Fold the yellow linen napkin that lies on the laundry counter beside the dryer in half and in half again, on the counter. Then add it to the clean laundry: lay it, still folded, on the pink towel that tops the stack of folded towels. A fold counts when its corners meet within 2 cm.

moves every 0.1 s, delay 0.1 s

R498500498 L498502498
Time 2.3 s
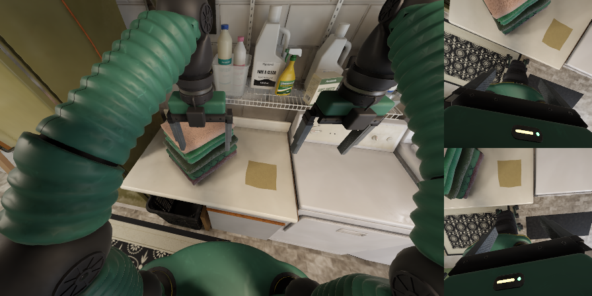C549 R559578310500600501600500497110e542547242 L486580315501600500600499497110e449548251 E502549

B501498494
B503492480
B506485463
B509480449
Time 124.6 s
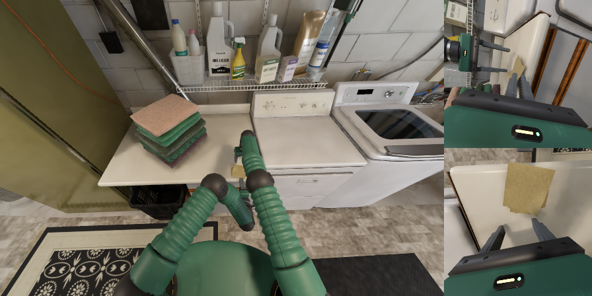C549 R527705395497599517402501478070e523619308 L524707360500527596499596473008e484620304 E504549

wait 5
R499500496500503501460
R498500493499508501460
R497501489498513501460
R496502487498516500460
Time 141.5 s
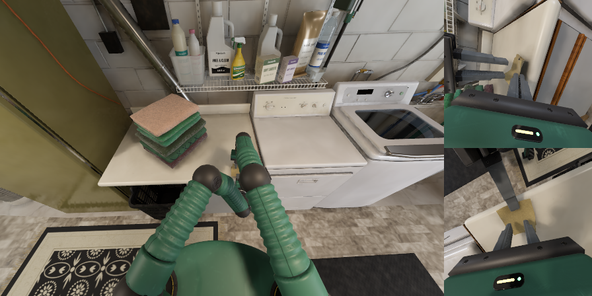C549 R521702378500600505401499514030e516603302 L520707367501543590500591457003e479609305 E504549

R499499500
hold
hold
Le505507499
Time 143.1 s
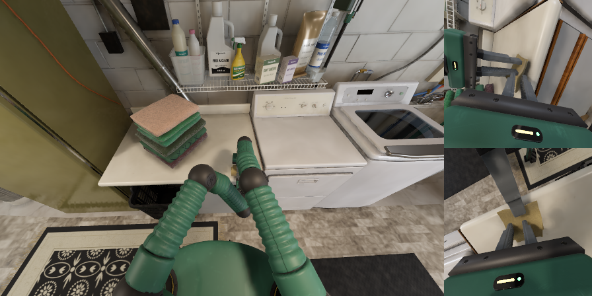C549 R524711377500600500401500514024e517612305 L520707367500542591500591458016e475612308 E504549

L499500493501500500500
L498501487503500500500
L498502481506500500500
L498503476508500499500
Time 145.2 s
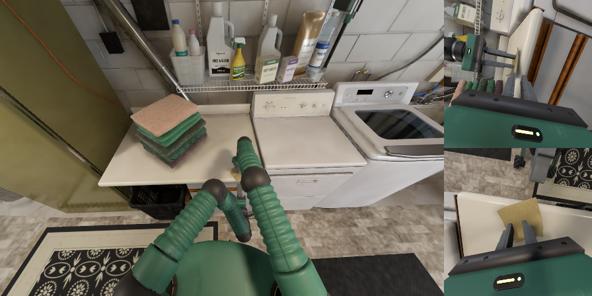C549 R524711378500600501418500443024e519611306 L520711352500519598500598481016e484630305 E504549

R499502500500448500500
R498502500500454499500
R499502499500463499500
R498502499500478500500
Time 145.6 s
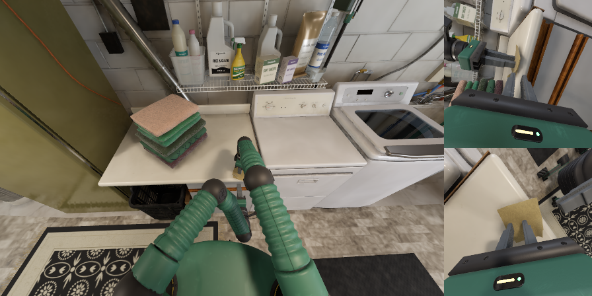C549 R524711378500600501473501404024e521610306 L520711352500519598500598481016e484630305 E504549

hold
hold
hold
R497502498 L498501504500501500525e508499495
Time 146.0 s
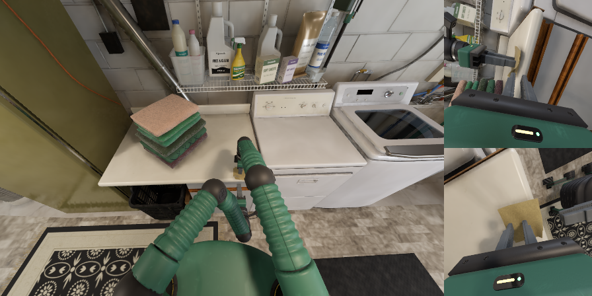C549 R524711378499600501486501401024e521610306 L520711352500519598500598481016e484630305 E504549

R495502496 L498501509e508498495
R493502494 L498502512500501500500e508499495
R491502492e498495499 L498502513
R490502491 L498502512
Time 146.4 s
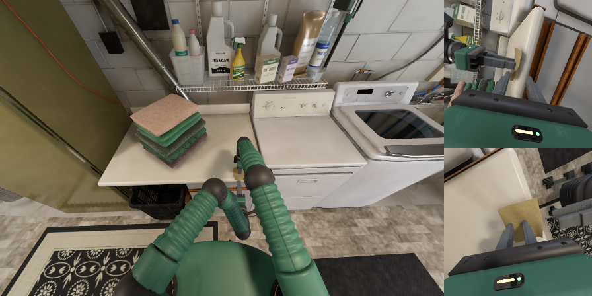C549 R522711376499600501486501401024e519607305 L520711356501519598500598481041e484628305 E504549

R489502492 L498501511e509499494
R491502494 L499501508
R493502495 L500500506
R496502496
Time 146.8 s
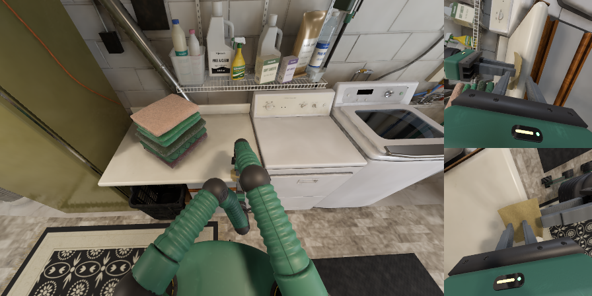C549 R519711374500600501486501401024e516606304 L520711360501519598500598481041e485627304 E504549

hold
L498500499
hold
hold
L498501499500500500460
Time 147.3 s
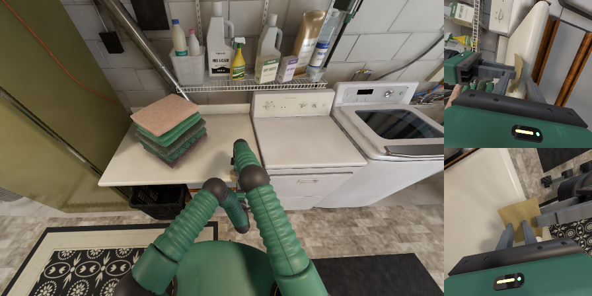C549 R519711373499600501486501401024e516606303 L520711361501519598500598481041e485627304 E504549

hold
hold
hold
hold
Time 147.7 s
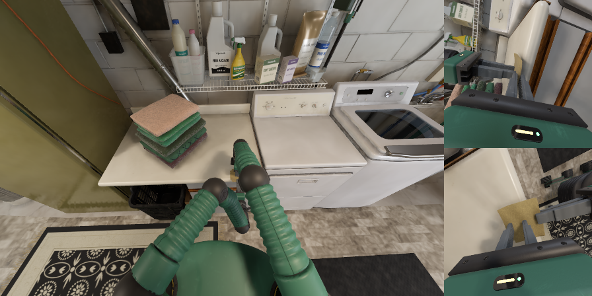C549 R519711373499600501486501401024e516606304 L520711361501519598500598481003e485627304 E504549

hold
hold
hold
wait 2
R499500499500504500500
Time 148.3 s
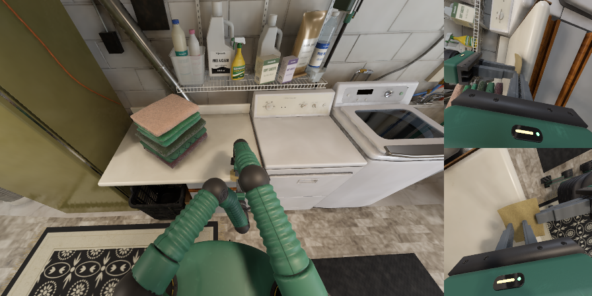C549 R519711373499600501486501401024e516606304 L520711361501518598500598482003e485627304 E504549

R499496500502511501500
R500490500503516501500
R502485500503518501500
R506481501503519501500
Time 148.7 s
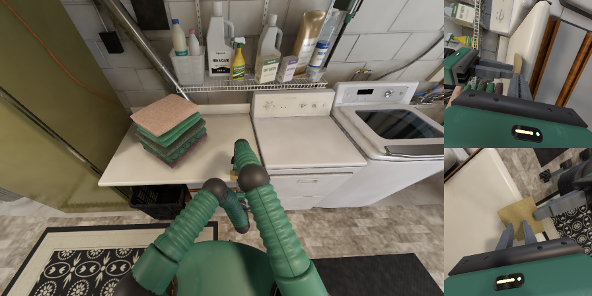C549 R519707373498600504466504406024e514601302 L520711361501518598500598482003e485627304 E504549

R513478502503519501500
R523478501502518502500
R536480501502518502500e517484498
R547484500503518501500e520488501
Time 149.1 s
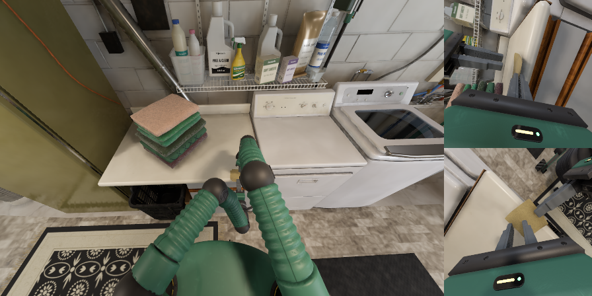C549 R529698374497600509442506419024e516593299 L520711361501518598500598482003e485627304 E504549

R551488500503518501500
R551493499503519501500
R548495499503519501500
R541498497502518501500
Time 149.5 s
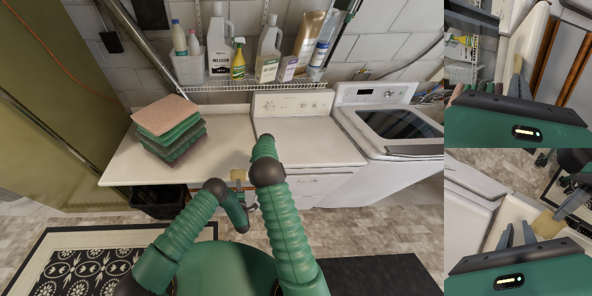C549 R550694374498599514422508437024e523589300 L520710361501518598500598482003e485627304 E504549

R534498498503518501500
R522499499503514501500
R509499499501507500500
hold
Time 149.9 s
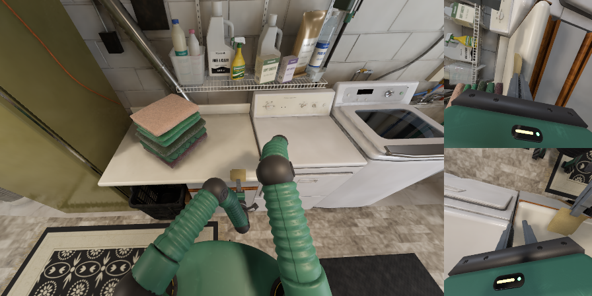C549 R561693374500599517412508454024e526588300 L520710361501518598500598482003e484627304 E504549

hold
R498501499500500500500
L499501499
L499500498497500500500
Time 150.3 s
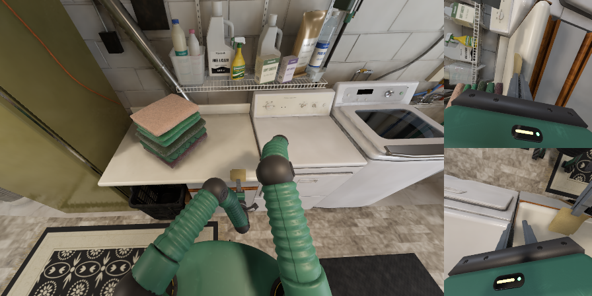C549 R561693374500599517412508454024e526588300 L520710361501518598500598482003e484627304 E504549

L499498498495500500500
L499494500491499500500
L498490503487499500500
L499485505483500499500
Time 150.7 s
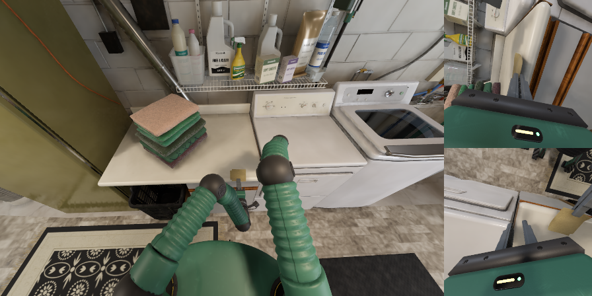C549 R561693374500599517412508454024e526588300 L520708361500530595500595470003e481618306 E504549

L498480507482500500500
L498476508481500500500
L499473509481500500500
L499472509480500500500e478462495
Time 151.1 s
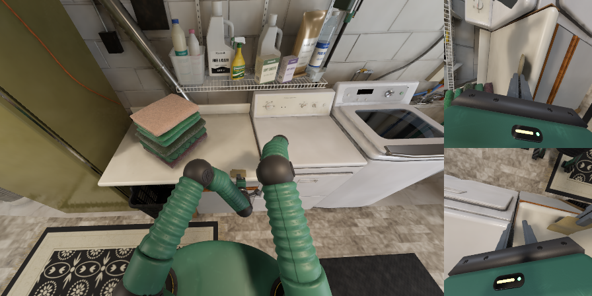C549 R561693374500599517412508454024e526588300 L520699364500554584500584446003e470598307 E504549

L498472509480500500500e480470495
L498475509480500500500
L498478509481500500500
L499482508481500500500
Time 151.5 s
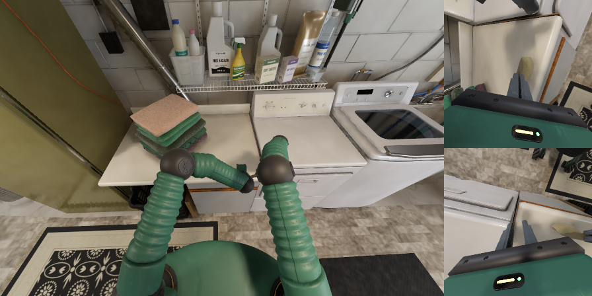C549 R561694374500599517412508454024e526589300 L520688368499575566500566425003e459586305 E504549

L499485507481500500500
L498490506481500499500
L498494505480500499500
L498497505481500500500
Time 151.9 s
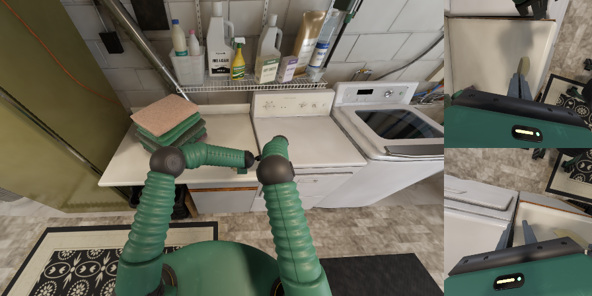C549 R561694374500599517412508454024e526588300 L520683372500590543501543410003e453589307 E504549

L498499503482501500500
L498501502484501500500
R499500499 L497501501487500500500
L497501499493500500500
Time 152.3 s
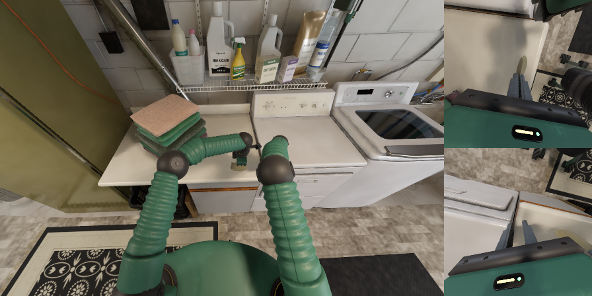C549 R561694373500599517412508454024e526588300 L520683373500598520500520402003e456598310 E504549

hold
hold
L498501498500500500500
hold
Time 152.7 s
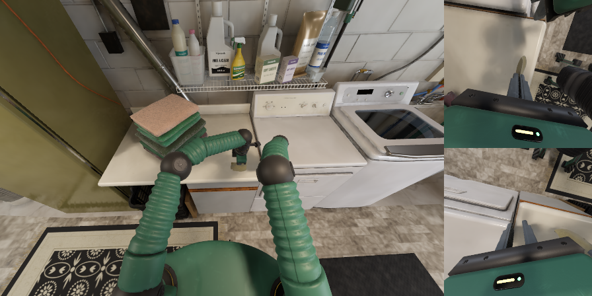C549 R561694373500599517412508454024e526588300 L520683373500598518500518402003e456599311 E504549

hold
L498500499
hold
hold
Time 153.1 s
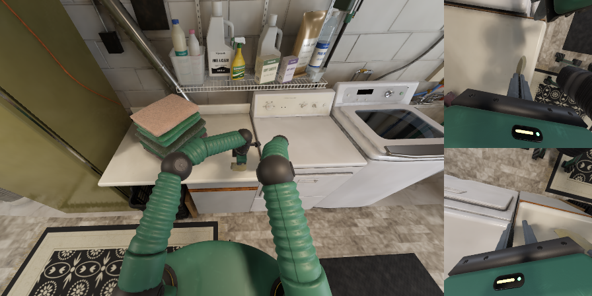C549 R561694373500599517412508454024e526588300 L520683373500598518500518402003e456599311 E504549

hold
hold
hold
hold
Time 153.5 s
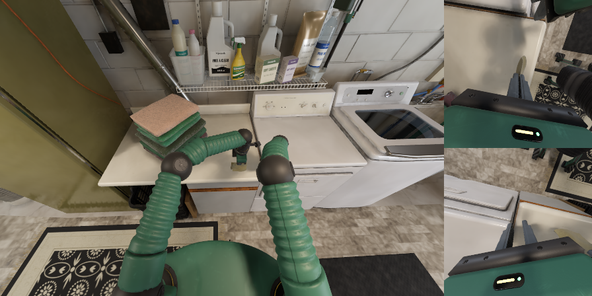C549 R561694373500599517412508454024e526588300 L520683373500598518500518402003e456599311 E504549

hold
hold
hold
hold
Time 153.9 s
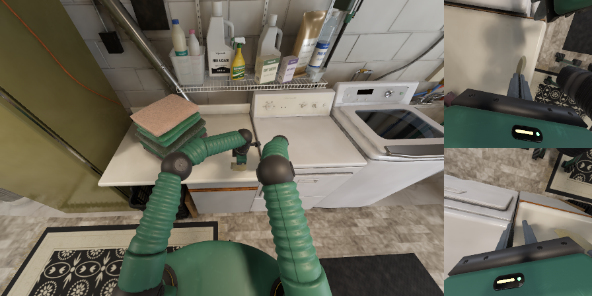C549 R561694373500599517412508454024e526588300 L520683373500598518500518402003e456599311 E504549

L498500505505500500500
L498500513511500500500
L498500519515500500500e515501497
L498501523517500500500e516504498
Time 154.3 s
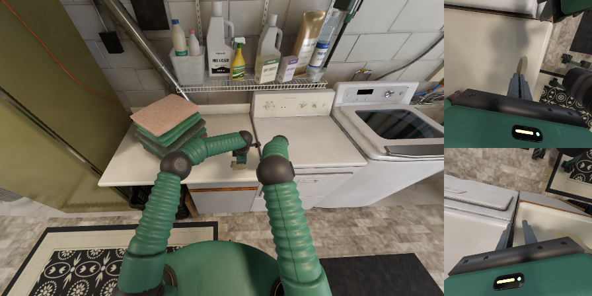C549 R561694373500599517412508454024e526588300 L520683378500595530500530405003e456597310 E504549

L498504525517500500500
L498506526517500500500
L499508523517501499500
L499509519516501499500
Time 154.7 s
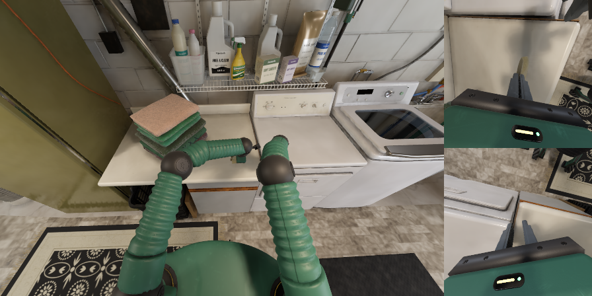C549 R561694373500599517412508454024e526588299 L520685389500586552500552414003e458597309 E504549

L499511512515500500500
L498512505514500500500
L498513499513500500500
L498514494512500500500
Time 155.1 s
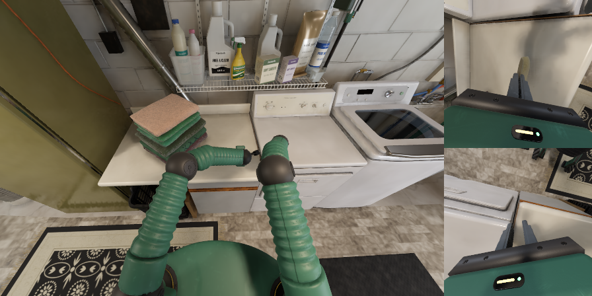C549 R561694373500599517412508454024e526588300 L520690393500574567500567426003e462596308 E504549

L498514488512500500500
L498514484512500500500e520513498
L498514481511500500500
L498514478511500499500
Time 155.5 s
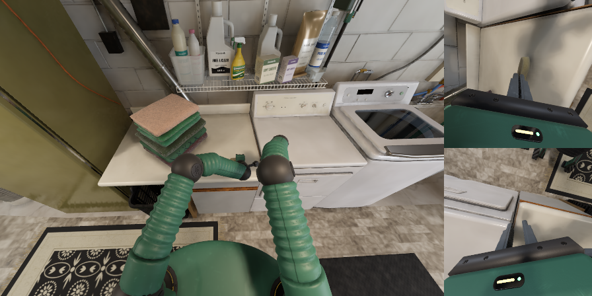C549 R561694373500599517412508454024e526588300 L520696387500563578499578437003e466598308 E504549

L498513476511500499500
L498512476510500499500
Re520499503 L498508484506500500500
Re527496502
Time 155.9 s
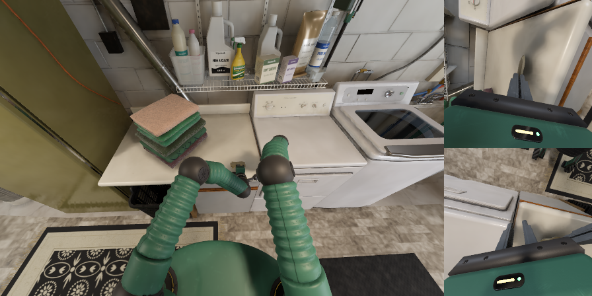C549 R561694373500599517412508454024e527588300 L520700379501552585500585448003e470602308 E504549

Re529496502 L498501499
R496500500500501500500e525498502 L498502497501499500500
R487501501499506500500e511505505 L498506489504499500500
R477503503498512501500e497511506 L498511480506500500500
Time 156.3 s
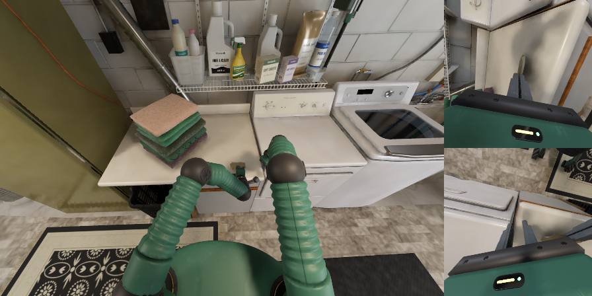C549 R559694374500599516410507457024e531586299 L520701377500550586500586450003e471603308 E504549

R466505504497514501500 L497513477507500500500
R459505506498514501500 L497512480506500500500
R454507506498514501500 L498510485504500500500
R453508506498515502500 L498507489503500500500
